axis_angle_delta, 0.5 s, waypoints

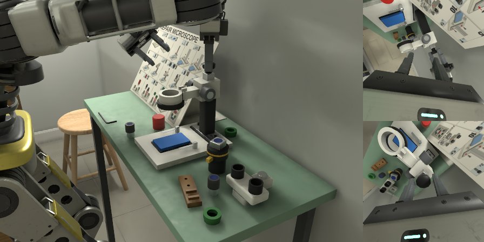R 485 -93 228, 0 0 -100, 48 88 0, 45. L 394 48 230, 35 -84 -41, 82 7 57, 50. Base. Camera 78 -847 484, 36 82 -44, 92 -40 -1

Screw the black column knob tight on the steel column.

right position: 0.0 0.0 0.1; rotation: 0.00 -0.01 1.00 56.5
left position: 0.0 0.0 0.1; rotation: -0.21 -0.97 0.09 0.1
base: 0.0 0.0 0.0
